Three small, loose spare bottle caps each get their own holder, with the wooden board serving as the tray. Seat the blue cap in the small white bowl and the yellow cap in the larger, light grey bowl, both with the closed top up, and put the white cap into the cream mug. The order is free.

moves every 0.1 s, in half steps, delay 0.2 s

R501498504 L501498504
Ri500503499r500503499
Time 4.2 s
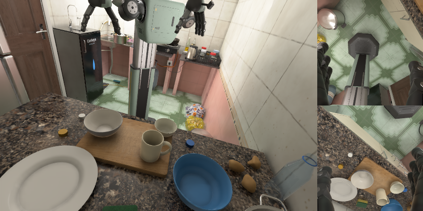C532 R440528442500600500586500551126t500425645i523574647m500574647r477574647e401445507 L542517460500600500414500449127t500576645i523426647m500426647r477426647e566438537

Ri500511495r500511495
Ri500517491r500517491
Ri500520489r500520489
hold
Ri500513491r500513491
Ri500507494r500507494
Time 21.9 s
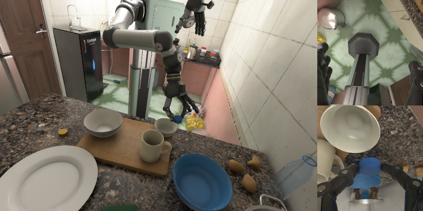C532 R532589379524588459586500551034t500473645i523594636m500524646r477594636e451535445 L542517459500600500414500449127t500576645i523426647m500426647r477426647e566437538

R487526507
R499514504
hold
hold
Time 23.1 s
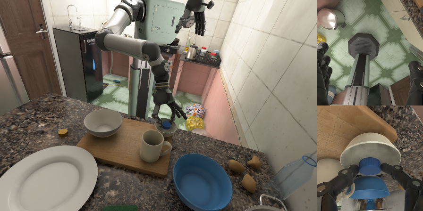C532 R524602381524588460586500551034t500473645i523594636m500524646r477594636e443541448 L542517459500600500414500449127t500576645i523426647m500426647r477426647e566437538

Rt500499500i500501500m500501500r500501500
Ri500501499r500501499
Rt500498500i500501500m500501500r500501500
R501496504i500500499m500501500r500500499
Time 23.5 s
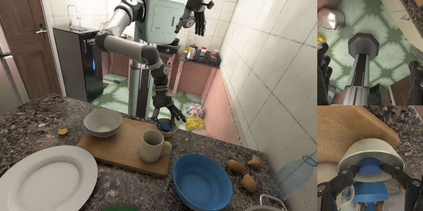C532 R524605380524588459586500551035t500473645i523593637m500525646r477593637e443542448 L542517460500600500414500449127t500576645i523426647m500426647r477426647e566437538

Rt500498500m500502500
hold
Ri500507494r500507494
Ri500507495m500501500r500507495
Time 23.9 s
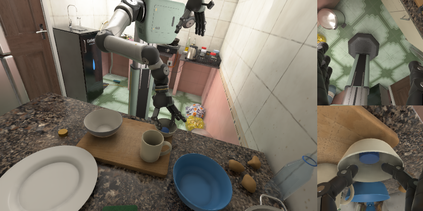C532 R524605381524588460586500551038t500471645i523593637m500526646r477593637e443542448 L542517459500600500414500449127t500576645i523426647m500426647r477426647e566437538

hold
hold
Ri500505496r500505496
R500496503i500505496r500505496
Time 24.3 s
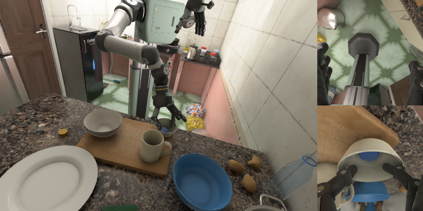C532 R524605381524588460586500551040t500470645i523595636m500528646r477595636e443542448 L542517459500600500414500449127t500576645i523426647m500426647r477426647e566437538

R500484503
R496468504t500498500m500502500
R480446502500498500500t500495500m500505500
R459430501501496501500
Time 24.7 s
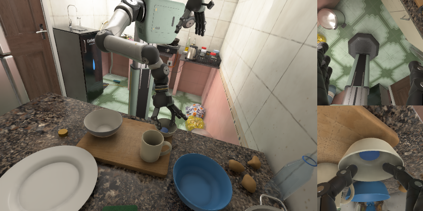C532 R524604381524588460586500551040t500470645i523601630m500528646r477601630e443541448 L542517459500600500414500449127t500576645i523426647m500426647r477426647e566437538

R432432499503494503500
R415446498503492503500e436450500
R402460497503492503500t500499500e422438506
R398470495503492503500
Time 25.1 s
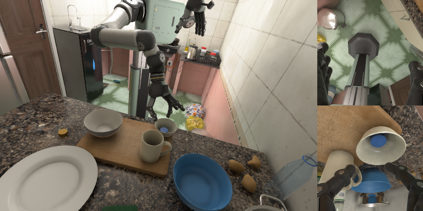C532 R516591380525589461584500554048t500466645i523602629m500532646r477602629e437536447 L542517460500600500414500449127t500576645i523426647m500426647r477426647e566437538

R395480495503492503500
R394486496503492503500
R394490496503490503500
R394492496503490503500
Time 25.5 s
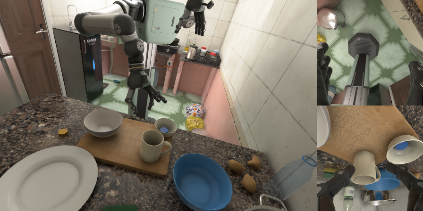C532 R494585379525590464581501559050t500466645i523602629m500533646r477602629e419526451 L542517460500600500414500449127t500576645i523426647m500426647r477426647e566438538

R395498495503490503500
R393502495503490503500
R394504494504490501500
R397508494504490501500
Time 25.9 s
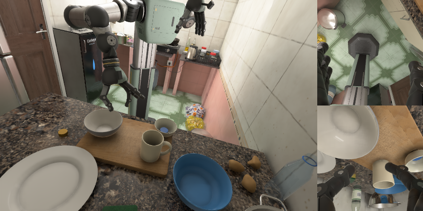C532 R471584377526591467576502565050t500466645i523602629m500533646r477602629e406522458 L542517460500600500414500449127t500576645i523426647m500426647r477426647e566438538

R397512494503490503500
R398518495501490504500
R400522494501492501500
R400528494501492501500
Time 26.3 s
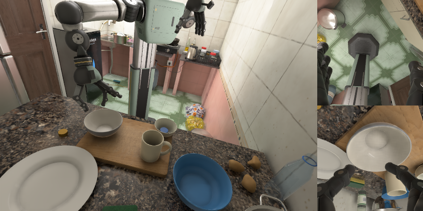C532 R448586375527592472571501571050t500466645i523602629m500533646r477602629e399518463 L542517459500600500414500449127t500576645i523426647m500426647r477426647e567438538

R407540492501492501500
R417550491501494501500
R438556490501494501500
R458556494500496503500
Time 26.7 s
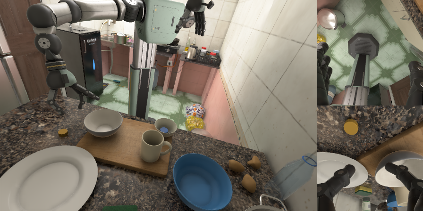C532 R426593373528593475566500575050t500466645i523602629m500533646r477602629e398518464 L542517460500600500414500449127t500576645i523426647m500426647r477426647e567438538

R480542497500498503500
R493528501
R503510503
hold
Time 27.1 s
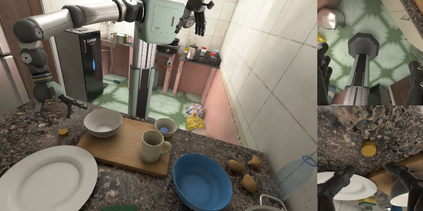C532 R416605371528593477563500577050t500466645i523602629m500533646r477602629e403522460 L542517459500600500414500449127t500576645i523426647m500426647r477426647e567438538

hold
hold
R501498504
hold
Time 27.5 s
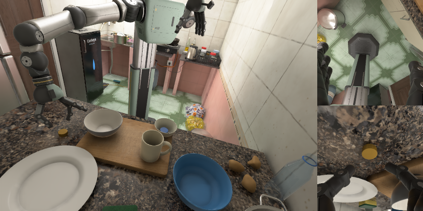C532 R416607371528593477563500577050t500466645i523602629m500533646r477602629e404523459 L542517460500600500414500449127t500576645i523426647m500426647r477426647e567438538

R501502504t500504500m500497500
R503508503t500503500i500499501r500499501
R506520503i500498502m500497500r500498502
R507532502t500502500i500500499r500500499
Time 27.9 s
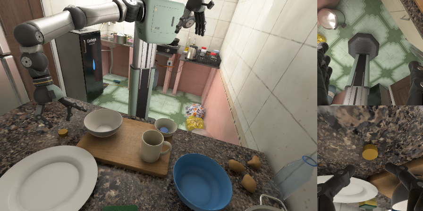C532 R416608371528593477563500577048t500467645i523602629m500532646r477602629e405523459 L542517459500600500414500449127t500576645i523426647m500426647r477426647e567438538

R506536500t500503499i500500499m500497499r500500499
R506532500i500499501r500499501
R506526503t500501500i500502498m500499500r500502498
R504516504
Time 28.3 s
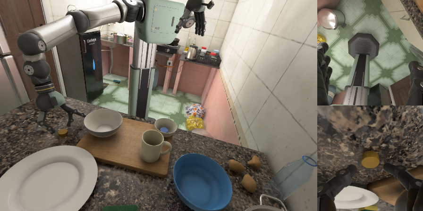C532 R416614370528593477563500577043t500469645i523600632m500530646r477600632e408526457 L542517459500600500414500449127t500576645i523426647m500426647r477426647e567438538

R501506504i500504496m500501501r500504496
hold
Ri500503498r500503498
hold
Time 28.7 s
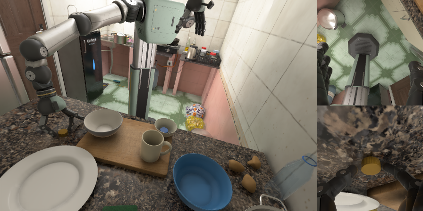C532 R417618369528593477563500577042t500470645i523599632m500529646r477599632e411528456 L542517459500600500414500449127t500576645i523426647m500426647r477426647e567438538

Rt500503500i500503497m500497500r500503497
Rt500505500m500495500
Rm500495500
Rt500505500i500501499m500495500r500501499
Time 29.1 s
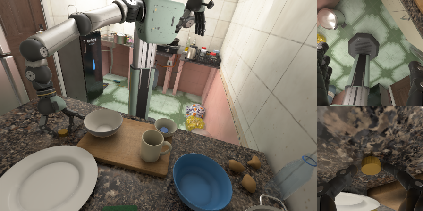C532 R417618369528593477563500577040t500470645i523601630m500528647r477601630e412528456 L542517459500600500414500449127t500576645i523426647m500426647r477426647e567438538

Rt500505500m500495500
Rt500505500m500495500
Rt500501499m500497499
Rt500501499i500497503m500496498r500497503
R501492507i500496504r500496504
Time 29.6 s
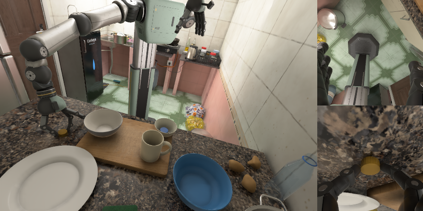C532 R417618369528593477564500577031t500475645i523602629m500523647r477602629e412528456 L542517459500600500414500449127t500576645i523426647m500426647r477426647e567438538

R501482507i500494505m500497499r500494505
R503466509i500497502m500498500r500497502
R507446507
R510432507i500498501r500498501
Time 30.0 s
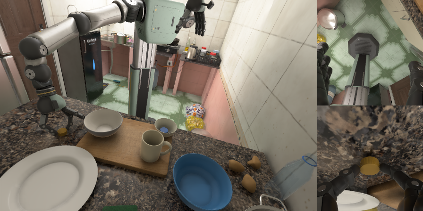C532 R417616369528593477564500577031t500475645i523598633m500523646r477598633e411528456 L542517459500600500414500449127t500576645i523426647m500426647r477426647e567438538

R515428507
R518438507
R517456506
R511476506
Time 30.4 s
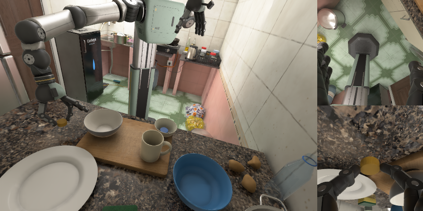C532 R419603370527593477564501577031t500475645i523596634m500523647r477596634e405523459 L542517460500600500414500449127t500576645i523426647m500426647r477426647e567438538

hold
hold
hold
hold
hold
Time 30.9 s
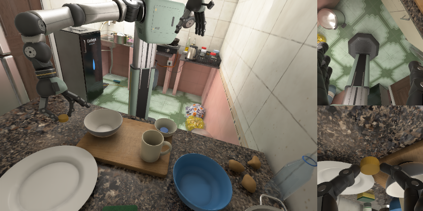C532 R421599370528593477564500577031t500475645i523595635m500523647r477595635e403521460 L542517459500600500414500449127t500576645i523426647m500426647r477426647e567438538

hold
R504498504
hold
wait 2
R508486506
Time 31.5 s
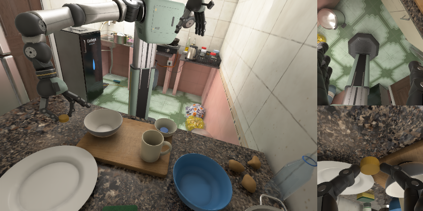C532 R421599370528593477564500577031t500475645i523595635m500523647r477595635e403521460 L542517459500600500414500449127t500576645i523426647m500426647r477426647e567438538

R520472509
R541454511
R563444514
R583448517
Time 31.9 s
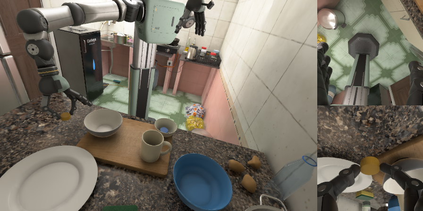C532 R424595371527593477564500577031t500475645i523595635m500523647r477595635e403520460 L542517459500600500414500449127t500576645i523426647m500426647r477426647e567438538

R593464519
R600484518e519502485
R602502516
R585518513
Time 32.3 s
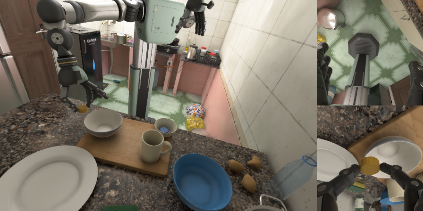C532 R442586373527593477564501577031t500475645i523595635m500523647r477595635e402518460 L542517460500600500414500449127t500576645i523426647m500426647r477426647e567438538

R565528513
R537526509499498499500
R515520507
R503510506
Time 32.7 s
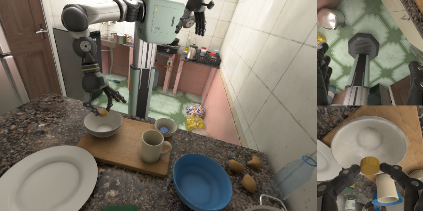C532 R459591375527593477563500577031t500475645i523595635m500523647r477595635e406521458 L542517459500600500414500449127t500576645i523426647m500426647r477426647e566438538

hold
hold
hold
hold
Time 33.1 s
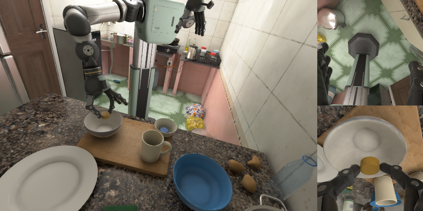C532 R460593376528593477563500578031t500475645i523595635m500523647r477595635e406522458 L542517460500600500414500449127t500576645i523426647m500426647r477426647e566438538

hold
R499496501
hold
hold
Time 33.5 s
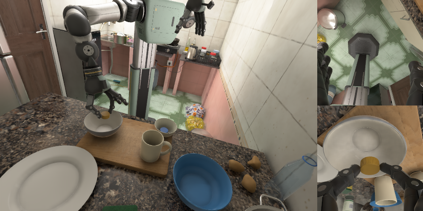C532 R460593376528593477563500578031t500475645i523595635m500523647r477595635e406522458 L542517459500600500414500449127t500576645i523426647m500426647r477426647e567438538

hold
R501508501
R501520501
R500534503
R500542503
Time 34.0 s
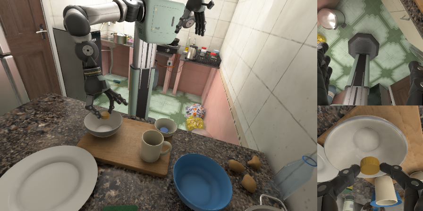C532 R460594375528593477563500578031t500475645i523595635m500523647r477595635e407522457 L542517460500600500414500449127t500576645i523426647m500426647r477426647e566438538

R500542503
R501538504
R503526503
R501516504
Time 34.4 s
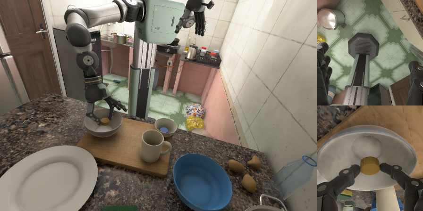C532 R459601375528593477563500578031t500475645i523595635m500523647r477595635e408525458 L542517459500600500414500449127t500576645i523426647m500426647r477426647e566438538

R500504503t500501500m500499500
Rt500499500m500501500
hold
Rt500498500m500501500
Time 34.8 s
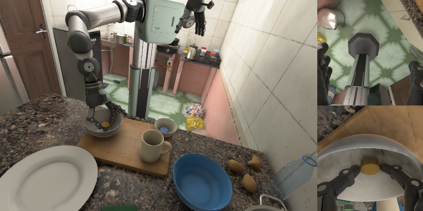C532 R460607375528593477563500578031t500475645i523595635m500523647r477595635e408527458 L542517459500600500414500449127t500576645i523426647m500426647r477426647e567438538

Rm500501500
Rt500498500m500502500
Rt500499500i500503498r500503498
Ri500505496r500505496
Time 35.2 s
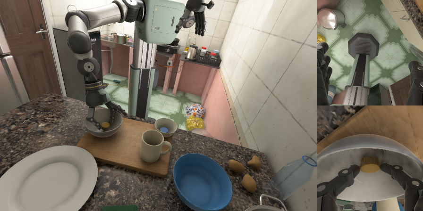C532 R459607375528593477563500578034t500473645i523595635m500524647r477595635e408527458 L542517459500600500414500449127t500576645i523426647m500426647r477426647e566438538

Ri500506496r500506496
hold
Ri500503498r500503498
Ri500501499r500501499
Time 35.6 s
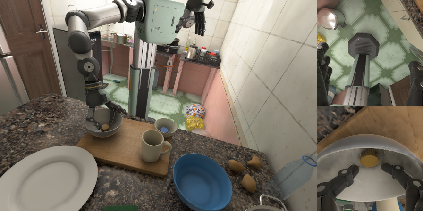C532 R459607375528593477563500578036t500472645i523599632m500526647r477599632e408527458 L542517459500600500414500449127t500576645i523426647m500426647r477426647e566438538

hold
R501486504
R501470504t500498500i500502498m500501500r500502498
R500446503t500495500m500505500
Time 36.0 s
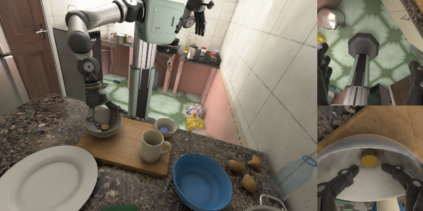C532 R459607375528593477563500578036t500472645i523601631m500526647r477601631e408527458 L542517459500600500414500449127t500576645i523426647m500426647r477426647e566438538

R500424506t500491500m500508500
R501414518t500489500m500511500
R502410531t500488500m500512500
R501416544t500487500i500503497m500512500r500503497
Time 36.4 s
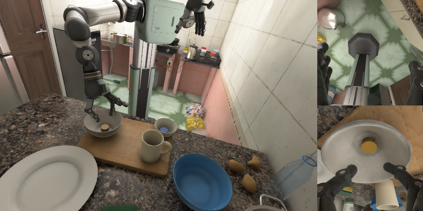C532 R459594376528593477563500578046t500468645i523600631m500531647r477600631e407523458 L542517459500600500414500449127t500576645i523426647m500426647r477426647e566438538

R499424551t500487500m500512500
R500436550t500488500m500511500e476466515
R501446544t500492500
R501462533
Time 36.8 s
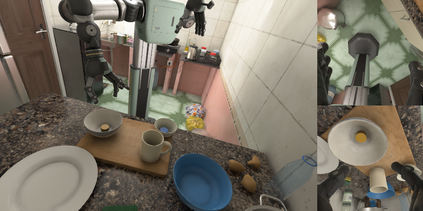C532 R459577385528593476563501578073t500454645i523600631m500545647r477600631e401517461 L542517460500600500414500449127t500576645i523426647m500426647r477426647e566438538

R501480521
R501490510
hold
hold
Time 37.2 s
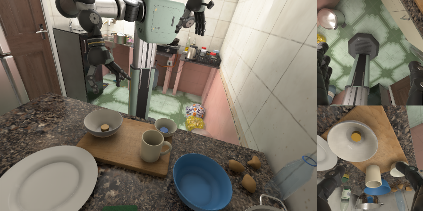C532 R459571390528593477563501578084t500448645i523600631m500550647r477600631e397513464 L542517460500600500414500449127t500576645i523426647m500426647r477426647e567438537

hold
hold
hold
hold
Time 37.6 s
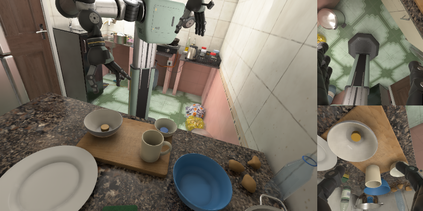C532 R459571390528593477563500578085t500448645i523600631m500550647r477600631e397513464 L542517459500600500414500449127t500576645i523426647m500426647r477426647e567438537

hold
hold
hold
hold
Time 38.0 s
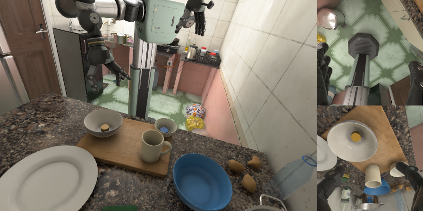C532 R459571390528593477563500578085t500448645i523600631m500550647r477600631e397513464 L542517459500600500414500449127t500576645i523426647m500426647r477426647e567438538

done
